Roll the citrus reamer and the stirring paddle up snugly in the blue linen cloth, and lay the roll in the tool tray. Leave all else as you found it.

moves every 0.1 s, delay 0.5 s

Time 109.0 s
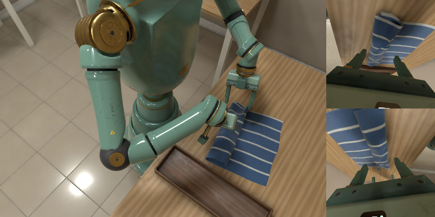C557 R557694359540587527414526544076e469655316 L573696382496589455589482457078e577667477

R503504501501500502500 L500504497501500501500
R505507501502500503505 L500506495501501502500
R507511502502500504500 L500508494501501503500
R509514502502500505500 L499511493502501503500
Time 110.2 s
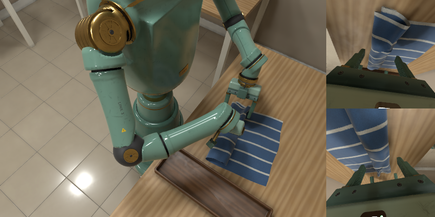C557 R562705361529590533412512545090e477657319 L573705377488590459589492455085e576668472

R500509501501500502500 L500509500501500502500
R500505501501500501497 L499505500501500501497e496503498
R499502501500500501496 L499501500500500500508
R498500501500500500497 L498500501500500500497
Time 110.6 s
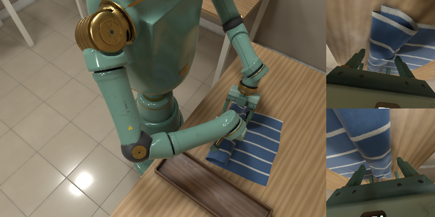C557 R564713361522591536411503545090e482659323 L573713376483591461589497454085e575669469

R497499501 L498500502
R497500501500501500497 L497500502500500500497
R497500502e497503503
R497500502500500500497 L498499501500500500497
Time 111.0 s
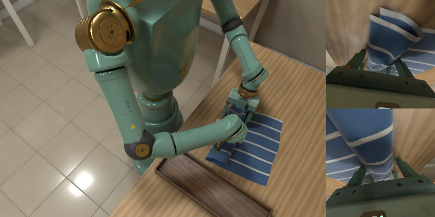C557 R564717362519590538411500545086e484660324 L572717375480591462589500454082e574669468

R497500502 L497499502
R497500501500500500497 L497500502500500500497
R497500501 L498500501
R497500501500500500497 L498500501500500500497
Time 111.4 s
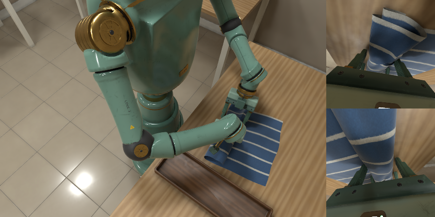C557 R563717362520591538411500546081e483660324 L572717376480591462589500454076e573670469

hold
R499500501500500500497 L499500500500500500497
L499499500
R499499500500500500497 L499499500500500500497
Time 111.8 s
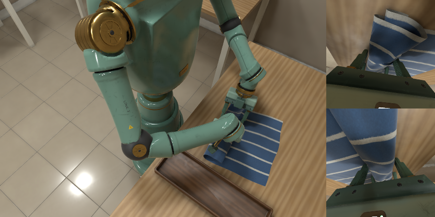C557 R562717363520590538411500546075e482661325 L571717377480591462589500454070e573670469

R499499500
R500500500499500500497 L500500500500500500497
hold
R500499500500500500497 L500500500500500500497
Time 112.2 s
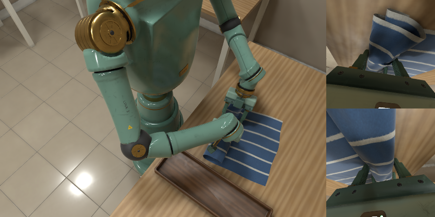C557 R562717363520590538411500546069e481661325 L570717377480591462589500454065e572670469

hold
R500500500500500500497 L499499500500500500497
R500500500
R500500500500500500497 L500500501500500500497
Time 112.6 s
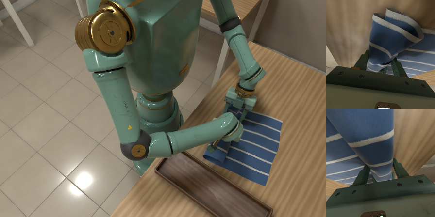C557 R562717363519591537411500546063e481661325 L570717377480591462589500454059e572670469

L500500501
R500500500500500500497 L499500500500500500497
L499500500
R500499500500500500497 L499500500500500500497
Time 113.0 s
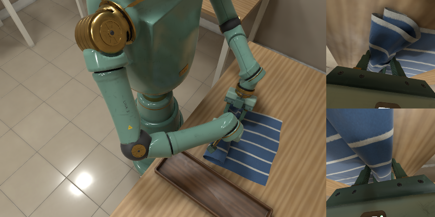C557 R562717363519591538411500546057e481661325 L570717377480591462589500454053e572670469

hold
R500499500500500500497 L500500500500500500497
hold
L500500500500500500497
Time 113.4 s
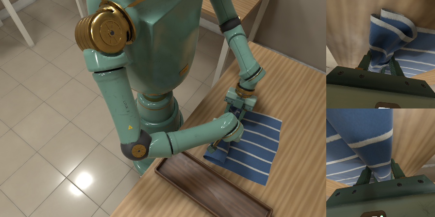C557 R562717363519591538411500546051e481661325 L570717377481591462589500454047e572670469

hold
R499500501 L500500500500500500497
hold
hold
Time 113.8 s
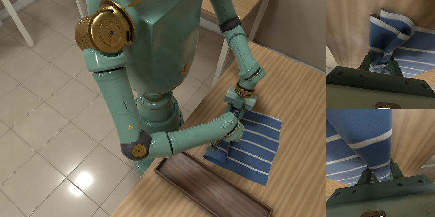C557 R562717363519591538411500546047e481661325 L570717377481591462589500454042e572670469

hold
hold
Re498506507
R500500501500499500500e496515518
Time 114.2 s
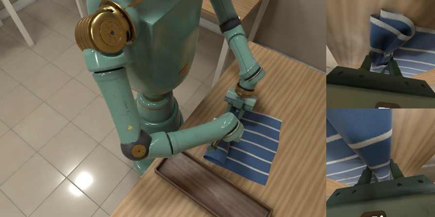C557 R562717363519591538411500546047e481661325 L570717377480591462589500454039e572670469

Re495521528
Re495522533
Re497520537
Re499518539
Re502516541
Re504513542
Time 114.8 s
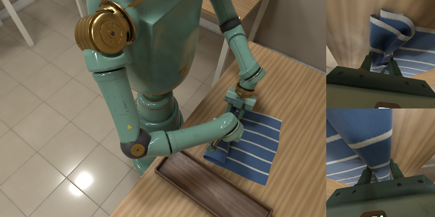C557 R562717363520591538411500546047e480664328 L570717377480591462588500453039e572670469

Re507510543
R499499501500500502500 L500500500501500501500
R499499501501500503500 L499499501501500503500
R499498500503500506500 L499498500503499506500
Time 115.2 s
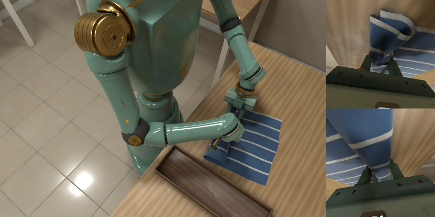C557 R562717363520590538411500546047e479672343 L570717377480591462589500453039e572670469

R498496501505500509500 L499496500505499509500
R498495501506499513500 L498495501506500513500
R498495502507499515500 L498494502507500515500
R498494501508500516500 L498494501508500516500
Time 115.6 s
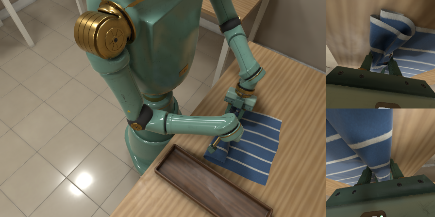C557 R562717363519591538411499546047e481676357 L570717377480591463588500453039e573670469

R497493501508500516500 L497494501509500516500
R497493501508500516500 L497494501509500517508
R498494501509500517497e526483492 L497494502508500517497
R499495501509500517500 L497494502508500516500
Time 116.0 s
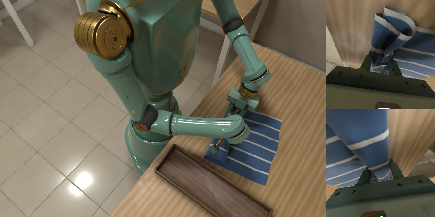C557 R561716363508590544412486545047e487674355 L569715377469590468588514454039e575669466

R499495501508500516500 L497495502508500516500
R498495500508500516497 L497496501508500516497
R497496500508500516500 L497496501508500516500
R498496500507500514497 L497496501508500514497
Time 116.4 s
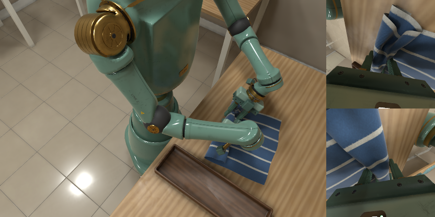C557 R560713364488583554418461542046e496668350 L568713378448583479581540457039e580665460

R499498501505500512500 L498497501506500512500
R499499499503501508497 L499498501504500509497
R498499499501500505500e523471504 L499499501503500505500
R497500500500499502497e515481503 L499500500502500502497
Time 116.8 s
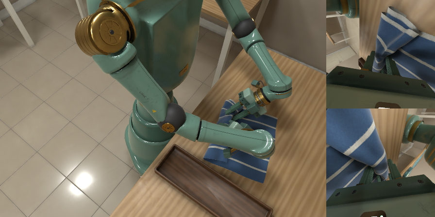C557 R559711364469570564431437535040e508660347 L567711378430570488569563464032e582662453

hold
L500499500500500500497
L499499500
L499500500500500500497
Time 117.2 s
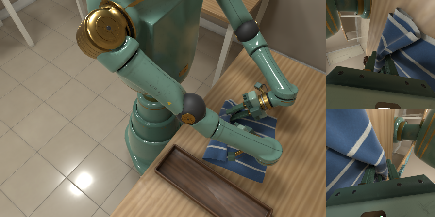C557 R559710364458558570443423529034e521647347 L567710378418557494556577470026e583659446

hold
L500500500500500500497
hold
L500500501500500500497
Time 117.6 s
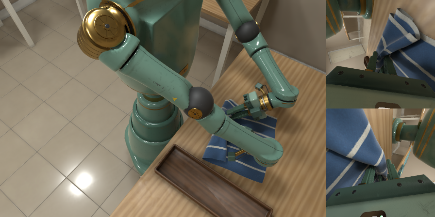C557 R558710364456557570445422529033e524642348 L567710378417556495555579471020e583658444

hold
L499500501500500500497
L499500500
L499500500500500500497
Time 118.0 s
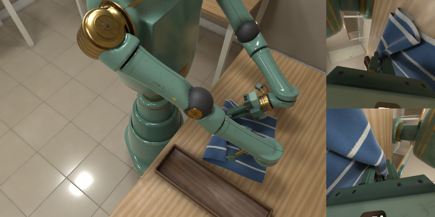C557 R558710364456557569445422529033e524642348 L566710378417555495554579471015e583658444

hold
hold
hold
hold
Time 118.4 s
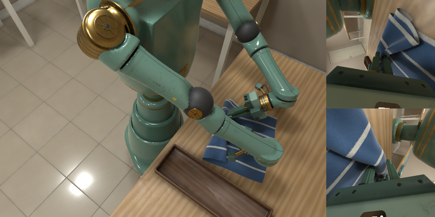C557 R558710364456557569445422529033e524642348 L567710379417555495554579472008e583658444

hold
hold
hold
hold
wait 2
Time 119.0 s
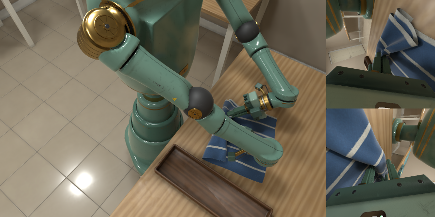C557 R558710364456557570445422529033e524642348 L566710379417555495554579472003e583658444

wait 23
R501500501500501499500e492512501 L500500500499500498500
R502500501499500497500 L501500500498500496500
R501501500497500493500 L501500500496500492500
R500502500494500489500e464542502 L502501500494500489500
R499502500493501486500 L502501499493500486500
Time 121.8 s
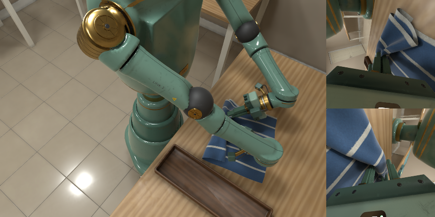C557 R558710364456557570445422529033e524642348 L566710379417555495554579472003e583658444

R499502501492500484500e464531498 L503502499492500484500
R499502501492500483500 L503501498492500484500e495509518
R500503501492500483500e469521500 L503501498492500484500
R500503500492500483500 L503501498492500483500
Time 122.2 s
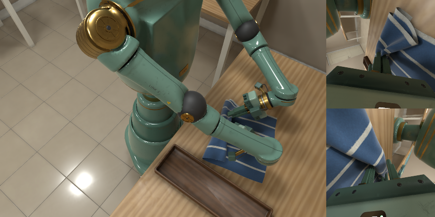C557 R559710364459560569441425530033e519650349 L567710378420560493559575469003e583659447

R500503500491500483500e473516506 L503502499491500483500
R501504500491500483500 L503502499491500483500
R501504500491500483500 L504502499492500484496
R500504500492501485500 L504503499493500485500
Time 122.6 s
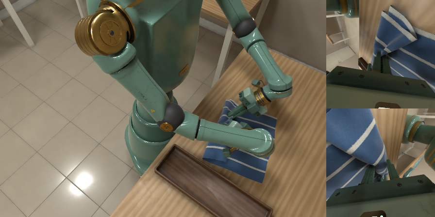C557 R559711364474575561426444538034e504664349 L568711378435575486573556462003e582662455

R500503499493501487500 L504502499494500487500
R500503499495500491500 L503501499496500490508
R500503500497500494511 L502500500497500494540
L501500500499500497540
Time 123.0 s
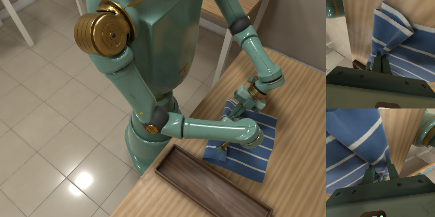C557 R559712364493586551415468543034e493670352 L570710377455586475584531456003e580665462

R500500500 L500500500500500499513
hold
R500499500500500500515 L500500500500500500515
hold
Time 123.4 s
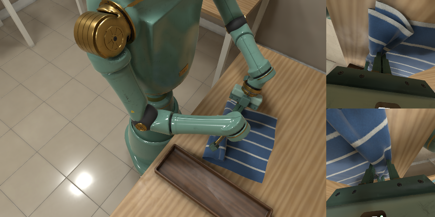C557 R560712364510590543412489545034e485675356 L571711376471590467588511454002e577667466

hold
R499497500499500500500 L500497501
R499494500498500500504 L500494501501500499504
R498489497498500500500 L500489502502500498500
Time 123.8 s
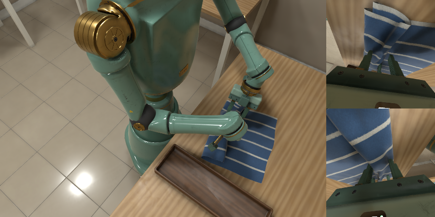C557 R560713364512590542411491546045e483675357 L571711376473590466588509454045e577667467

R498484494497500500504e502499496 L501484504502500497504
R497481488495499500500 L504481507503500496500
R496480484495499500504 L506480510503500496504
R494481480495500500500 L506482512503501496500
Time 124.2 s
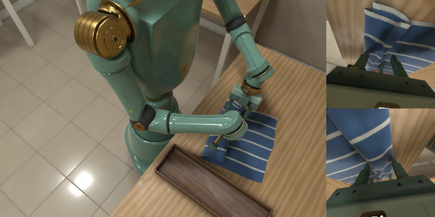C557 R560712364512591541411492546064e483675356 L571710376474590466588508454064e577667467

R493483477495500500504 L507485514503501496504e509493506
R492486474495500501500e494490468 L507489515504500496500
R492489474495500501503e492488464 L508492516504500496503
R493492476495500500500 L508495514503500496500
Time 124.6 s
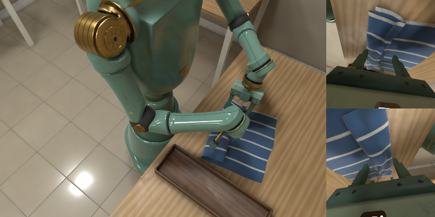C557 R559705360512593536411494545072e484675354 L572704379478593469589506454072e580665467

R495495480496499500500 L506497512503500497500
R496498487 L504499509
R498500492498500500500 L503500505501501499500
R499500496 L501500502
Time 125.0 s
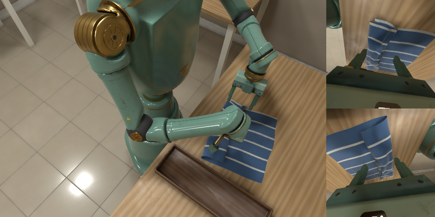C557 R556699350512595528411497546079e482672345 L576698385484595474589502454079e585662469

R499500499500500500504
hold
R500500500500500500497
R500499500
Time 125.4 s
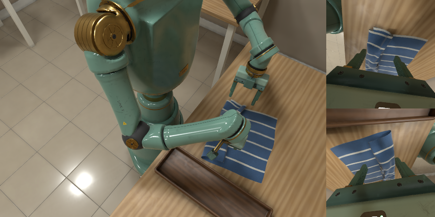C557 R554697343512596524411500545079e480669337 L578697389487596477589500454079e587660472

hold
hold
hold
R498501501499500500497 L498501501500500499497
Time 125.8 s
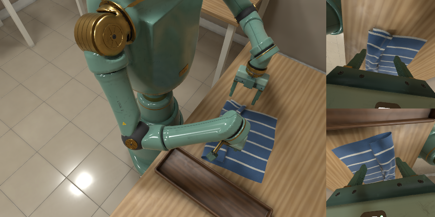C557 R554697342512596523411500546083e479669336 L578697389488596477588500453079e587659473

R496503501 L497502502501499499500
R493506502498500500497 L494505504502499498500
R491508503496500500500 L491507506502500497497
R488511504495500500497 L488511508503500496500
R486513505494501500500 L488514509503500495497
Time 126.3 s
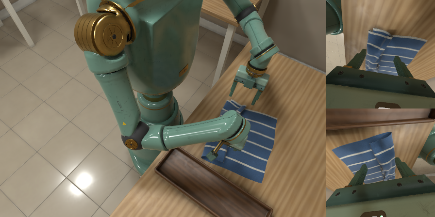C557 R554697342512597523411500546080e479669336 L578697389488596477588500453079e587659473

R485516504493501500497 L487517509504500494500
R486519503492500500500e483509516 L487518510505499493497
R488520502491500500497 L489520509505499493500
R490520502492501500500 L492520508505500494497
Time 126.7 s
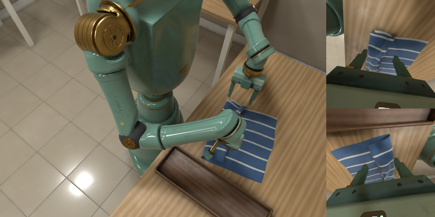C557 R551699343512597520411502546074e477670338 L576699391491597479589498454073e586660473

R493520502492501500497 L494520506504500494500e488509498
R495518501493500500500 L496518504504500494497
R496515500494500499497 L498516503503499495500
R498512499496500499500 L499512501502499496497
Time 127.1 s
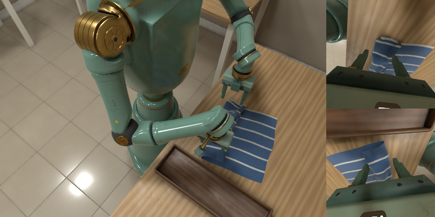C557 R545706344512599510411506546068e470674343 L571706395499599484589494454067e583663474

R499508499497500500497 L500508501502500498500
R500505500 L500504501501500499497
R500504500499500500497 L500504501
L501504500500500499497
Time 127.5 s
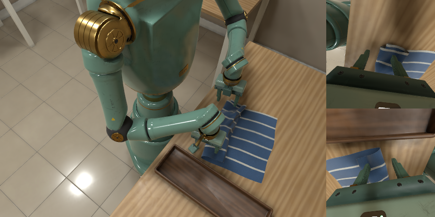C557 R542715345512599499412511545062e465676346 L568714397508599491588489454061e578667473

R501504499500500499497
L503504500500500499497
R502504498500501499497
L504504499500500499497
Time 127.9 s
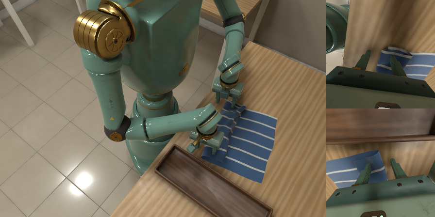C557 R542718345512599494412514545056e464676346 L568717397512599493588487454055e577668472

R503504498499500499497
L504503499499500498497
R504503498499500499497
L505503498500500498497
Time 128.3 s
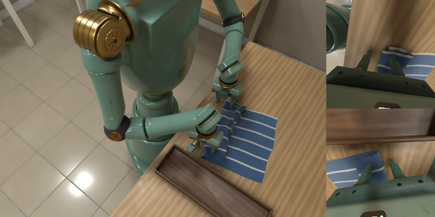C557 R541718345512599494412513545050e464676346 L567718398511599494588487454050e576668472

R504503497
R504503497499501498497 L506503498499500498497
hold
R503503498499500498497 L505503499499499499497
